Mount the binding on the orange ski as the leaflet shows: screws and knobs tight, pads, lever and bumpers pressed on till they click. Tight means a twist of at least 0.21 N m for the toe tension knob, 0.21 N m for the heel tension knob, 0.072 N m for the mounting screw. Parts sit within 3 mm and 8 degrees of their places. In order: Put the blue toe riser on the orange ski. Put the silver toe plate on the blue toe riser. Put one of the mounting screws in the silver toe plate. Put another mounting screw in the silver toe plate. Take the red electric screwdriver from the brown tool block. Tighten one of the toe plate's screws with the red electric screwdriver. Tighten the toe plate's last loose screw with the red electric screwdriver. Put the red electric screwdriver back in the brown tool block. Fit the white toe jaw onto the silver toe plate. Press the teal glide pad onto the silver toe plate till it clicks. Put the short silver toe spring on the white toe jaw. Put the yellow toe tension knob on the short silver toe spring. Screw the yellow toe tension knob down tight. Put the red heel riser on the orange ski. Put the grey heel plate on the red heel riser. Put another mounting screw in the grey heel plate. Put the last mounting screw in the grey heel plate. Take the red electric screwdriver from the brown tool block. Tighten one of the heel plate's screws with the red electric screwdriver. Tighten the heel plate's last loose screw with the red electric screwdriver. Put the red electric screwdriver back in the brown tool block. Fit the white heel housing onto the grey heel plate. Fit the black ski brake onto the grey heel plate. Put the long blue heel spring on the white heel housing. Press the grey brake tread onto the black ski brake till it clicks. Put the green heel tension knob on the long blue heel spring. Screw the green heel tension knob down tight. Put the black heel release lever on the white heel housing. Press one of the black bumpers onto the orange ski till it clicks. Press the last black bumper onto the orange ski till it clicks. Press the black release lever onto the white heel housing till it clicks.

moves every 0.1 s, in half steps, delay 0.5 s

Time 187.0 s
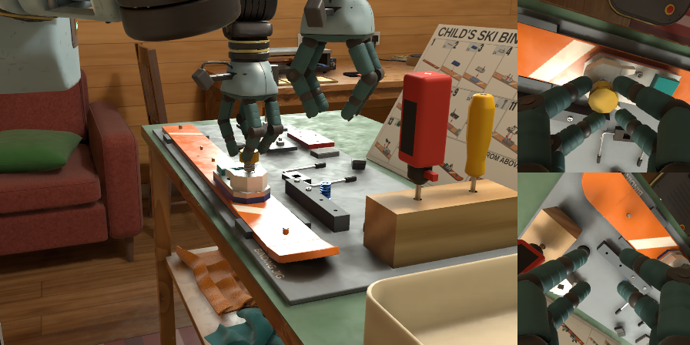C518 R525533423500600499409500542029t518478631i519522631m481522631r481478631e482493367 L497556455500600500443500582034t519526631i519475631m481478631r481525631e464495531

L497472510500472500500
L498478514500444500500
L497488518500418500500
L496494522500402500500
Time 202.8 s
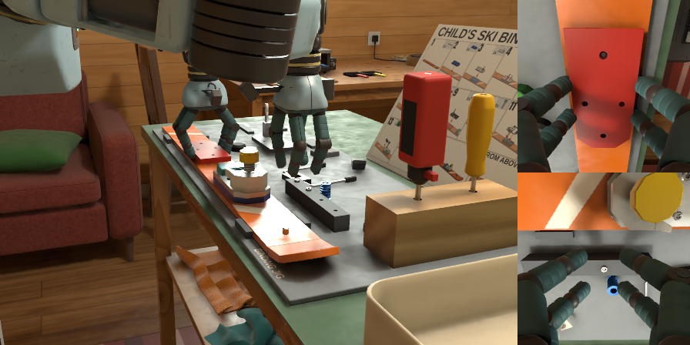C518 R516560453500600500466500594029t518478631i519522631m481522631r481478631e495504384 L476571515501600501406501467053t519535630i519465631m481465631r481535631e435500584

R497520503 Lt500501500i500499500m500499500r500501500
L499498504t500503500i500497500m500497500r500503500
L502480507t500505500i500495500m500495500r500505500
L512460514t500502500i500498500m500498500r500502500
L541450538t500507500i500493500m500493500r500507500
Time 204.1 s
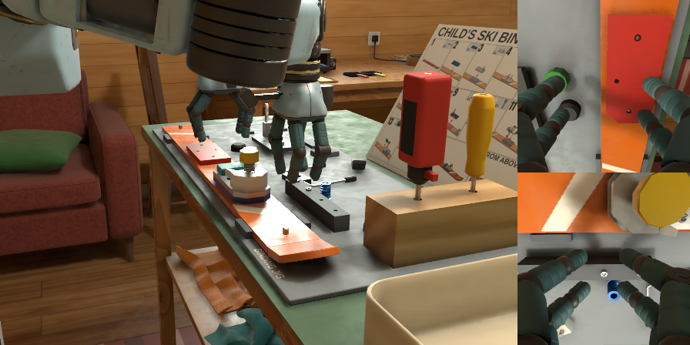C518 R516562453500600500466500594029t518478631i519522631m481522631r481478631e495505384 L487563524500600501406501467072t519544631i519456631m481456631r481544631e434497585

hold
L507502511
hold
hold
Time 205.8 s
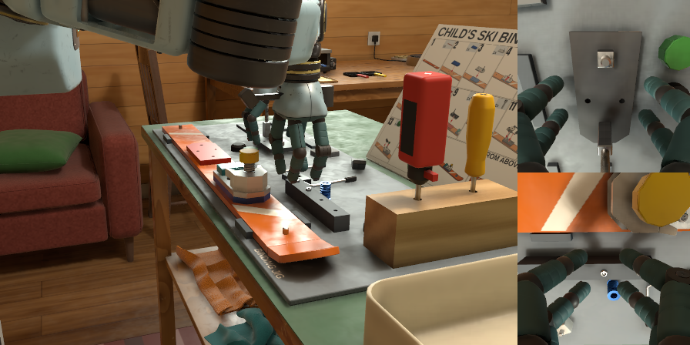C518 R516562453500600500466500594029t518478631i519522631m481522631r481478631e495505384 L509572541500600500406500466073t519545631i519455631m481455631r481544631e440502580

Lt500496500i500506500m500506500r500493500
Lt500488497i500521496m500520496r500480496
Lt500475493i500539488m500538488r500462488
Lt500468489i500548480m500547480r500452480
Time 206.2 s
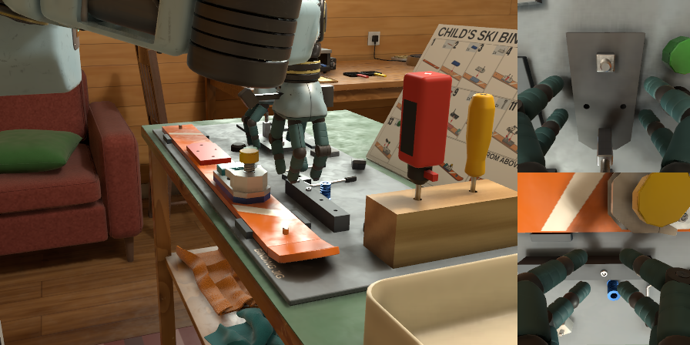C518 R516562453500600500466500594029t518478631i519522631m481522631r481478631e495505384 L509573541500600500406500466068t519542631i519457631m481457631r481543631e440502580

L498502501t500471491i500545482m500544482r500456482
Lt500474493i500542485m500541485r500460485
Lt500477494i500539487m500538487r500463487
Lt500479495i500536489m500536489r500466489
Lt500480495i500535490m500534490r500467490
Li500534490m500533490r500468490
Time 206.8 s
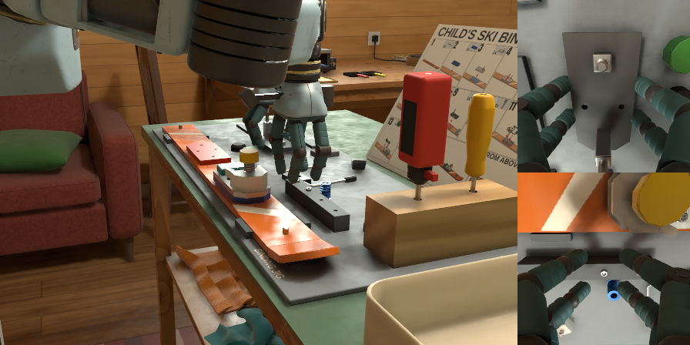C518 R516562453500600500466500594029t518478631i519522631m481522631r481478631e495505384 L509574541500600500406500466053t519533630i519464631m481465631r481534631e440502580

Lt500481496r500469491
Li500533491m500532491
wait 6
L496488499
L495472496
L482452482
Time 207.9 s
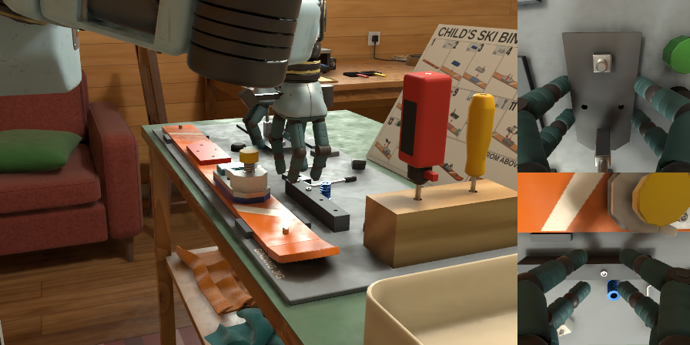C518 R516562453500600500466500594029t518478631i519522631m481522631r481478631e495505384 L509574541500600500406500466053t519534630i519464631m481465631r481534631e440502580

L467440463
L443452433e521470486
L425476408
L413498394
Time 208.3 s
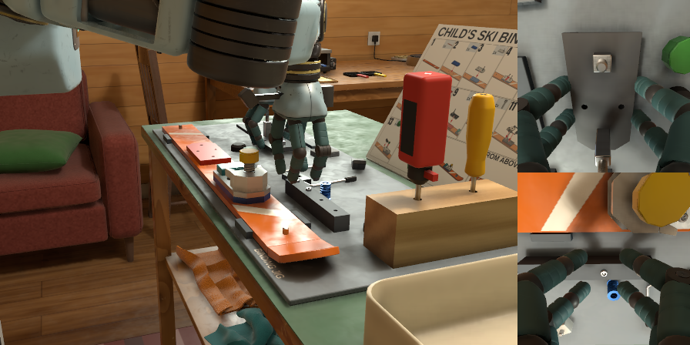C518 R516562453500600500466500594029t518478631i519522631m481522631r481478631e495505384 L509573541500600500406500466053t519534630i519464631m481465631r481534631e440502580

L413510394
L423512410
L441510432
L460506459
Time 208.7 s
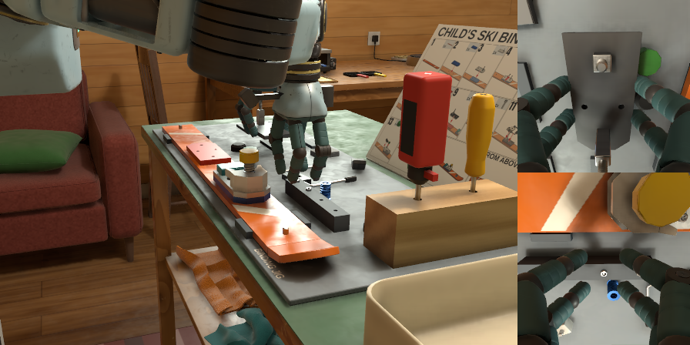C518 R516562453500600500466500594029t518478631i519522631m481522631r481478631e495505384 L504565534501600500406501466053t519534630i519464631m481465631r481534631e438499581

hold
hold
hold
hold
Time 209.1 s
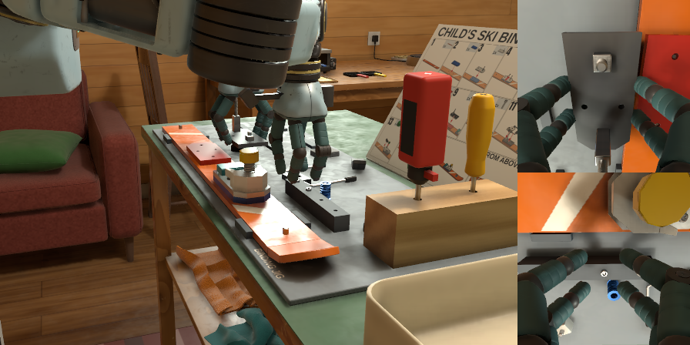C518 R516562453500600500466500594029t518478631i519522631m481522631r481478631e495505384 L492566518501600500406501466053t519534630i519464631m481465631r481534631e439498581

hold
L472504502
L449506503502502501500
L428508503
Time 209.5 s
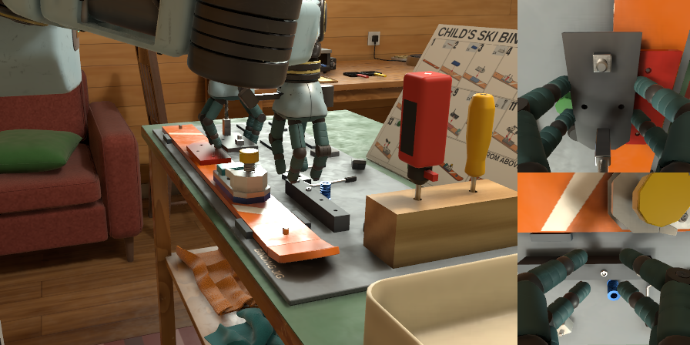C518 R516562453500600500466500594029t518478631i519522631m481522631r481478631e495505384 L488566514500600500406500466053t519534630i519464631m481465631r481534631e440499580

L425508504
L443510503502502501500
L467512505
L484514504
L494514505
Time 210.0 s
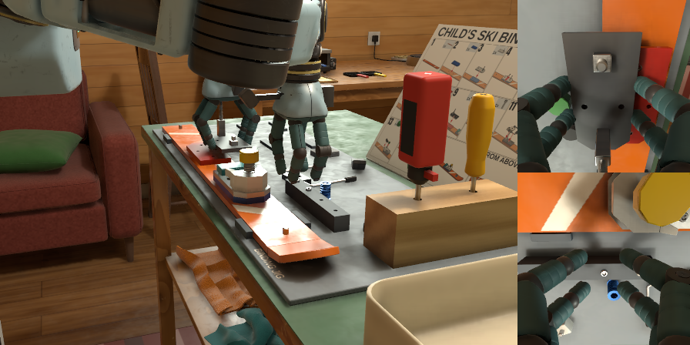C518 R516562453500600500466500594029t518478631i519522631m481522631r481478631e495505384 L484566514500600500406500467053t519534630i519464631m481465631r481534631e439499581

L497514503
hold
hold
hold
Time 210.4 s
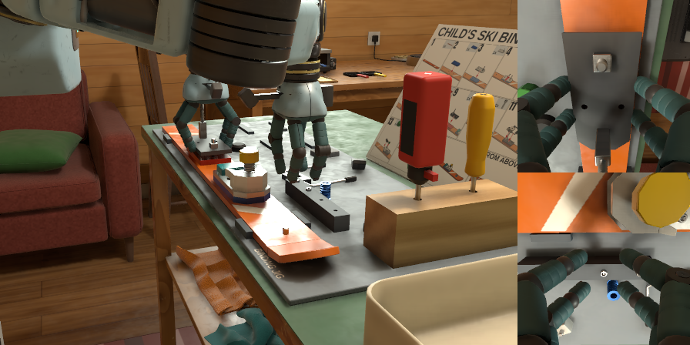C518 R516562453500600500466500594029t518478631i519522631m481522631r481478631e495505384 L476568514500600501405501468053t519534630i519464631m481465631r481534631e435500584

hold
hold
hold
L498504506
